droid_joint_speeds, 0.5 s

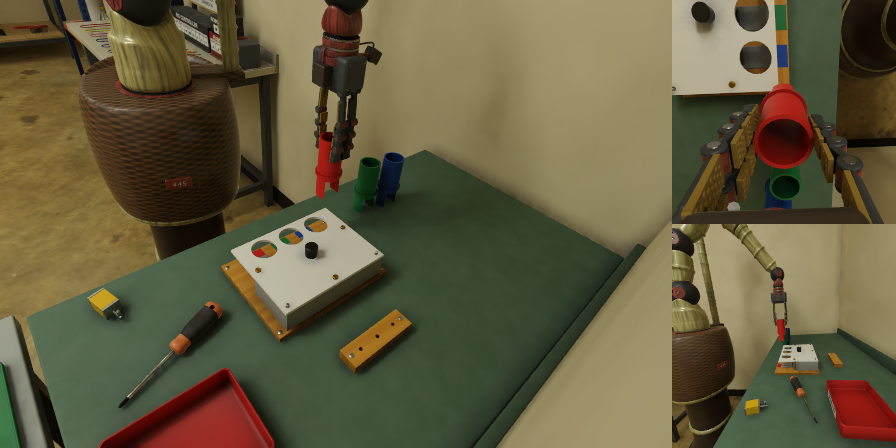R joints -38 7 29 104 -1 40 111, 421 299 217, 0 -1 -100, -96 -30 0, 48. Torso joints 300. Base. Camera 1033 9 581, -68 36 -64, 40 91 9

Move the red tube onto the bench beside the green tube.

[-0.22, 0.21, 0.11, -0.10, 0.01, -0.23, 0.22, 0.73, 0.000, 0.000, 0.000, 0.000]
